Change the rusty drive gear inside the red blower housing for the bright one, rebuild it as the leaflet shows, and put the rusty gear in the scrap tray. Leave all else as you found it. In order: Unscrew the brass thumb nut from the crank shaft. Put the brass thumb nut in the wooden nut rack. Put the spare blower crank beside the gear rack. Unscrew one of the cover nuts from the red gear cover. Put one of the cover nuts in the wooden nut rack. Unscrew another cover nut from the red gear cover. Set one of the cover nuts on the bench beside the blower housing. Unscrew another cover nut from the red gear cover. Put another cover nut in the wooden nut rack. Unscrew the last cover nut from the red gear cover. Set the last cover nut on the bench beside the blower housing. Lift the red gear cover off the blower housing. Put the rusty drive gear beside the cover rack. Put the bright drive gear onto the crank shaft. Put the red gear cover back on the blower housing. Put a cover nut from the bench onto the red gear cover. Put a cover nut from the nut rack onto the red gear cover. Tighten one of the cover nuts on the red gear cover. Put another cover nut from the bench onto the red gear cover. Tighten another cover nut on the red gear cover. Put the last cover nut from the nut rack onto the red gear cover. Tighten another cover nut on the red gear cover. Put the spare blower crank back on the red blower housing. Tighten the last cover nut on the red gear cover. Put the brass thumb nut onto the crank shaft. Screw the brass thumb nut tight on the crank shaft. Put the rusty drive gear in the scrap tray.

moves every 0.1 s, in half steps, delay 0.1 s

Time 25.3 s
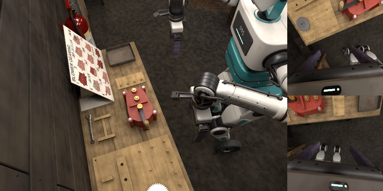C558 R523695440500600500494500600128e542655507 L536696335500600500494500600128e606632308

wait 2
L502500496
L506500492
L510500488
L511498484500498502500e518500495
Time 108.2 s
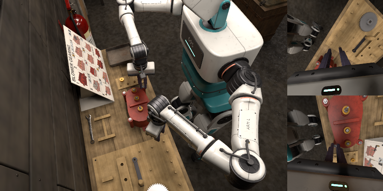C558 R482733407500600500400500495012e466658480 L501721333500600500451500413032e555649281

hold
R500500500500500500514
R500500500500500500509
hold
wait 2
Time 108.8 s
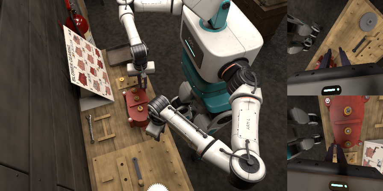C558 R482733407500600500400500494023e466658479 L501722333500600500451500413032e555649281

hold
R500500500500526500500
R500500500500572500500
R500500500500604500500e500496498
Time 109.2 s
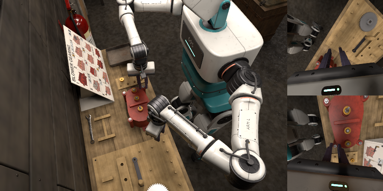C558 R482733407500600500400500501021e466658479 L501722333500600500451500413032e555649281

R500500500500614500500
R500500500500616500500
R502500500500616500500
R500500500500614500500
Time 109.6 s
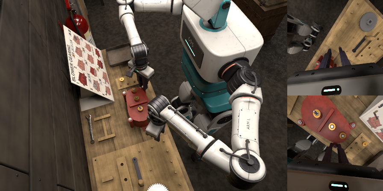C558 R482733407500600500433500574021e466658480 L501722333500600500451500413032e555648281

R500500500500614500500e500494498
R500500502500616500500
R500500500500616500500
R500500500500614500500
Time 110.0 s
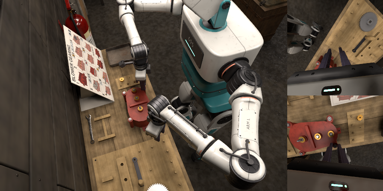C558 R482733407500600500514500599021e466657479 L501722333500600500451500413032e555648281

R500500500500614500500
R500500500500616500500
R500500500500616500500
R500500500500614500500e498500502
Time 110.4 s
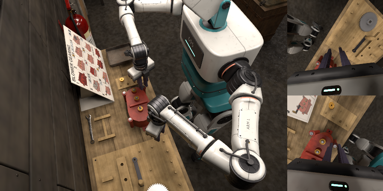C558 R482733407500600500585500553021e466659479 L501722333500600500451500413032e555648281

R500500500500614500500
R500500500500616500500
R500500500500616500500e498500502
R500500500500614502500
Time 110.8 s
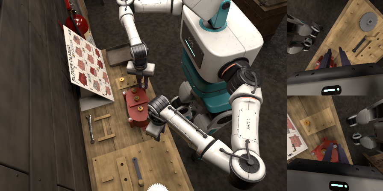C558 R482733407500600500595500469021e466659480 L501722333500600500451500413032e555648281

R500500500500614502500
R500500500500614500500
R500500500500616500500e498498500
R500500500500616500500
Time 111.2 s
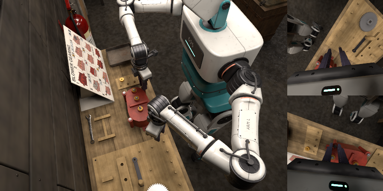C558 R482733407500600500538500407021e466660480 L501721333500600500451500413032e555649281

R500500500500614500500
R500500500500588500500
R500500500500542500500
R500500500500512500500
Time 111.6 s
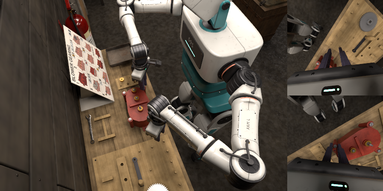C558 R482733407500600500460500408021e466660480 L501721333500600500451500413032e555649281

hold
hold
R500500500500498500479
hold
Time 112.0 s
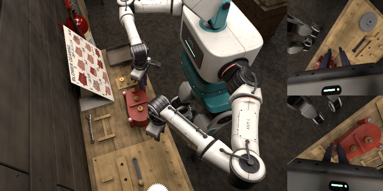C558 R482733407500600500455500411021e466660480 L501721333500600500451500413032e555649281

hold
hold
hold
hold
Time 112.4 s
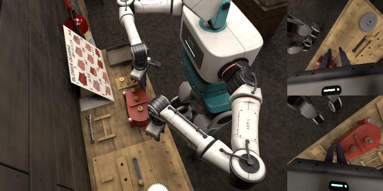C558 R482733407500600500456500410012e466660480 L501722333500600500451500413032e555649281

R500500500500474500500
R500500500500428500500
R500500500500396500500
R500500500500386500500
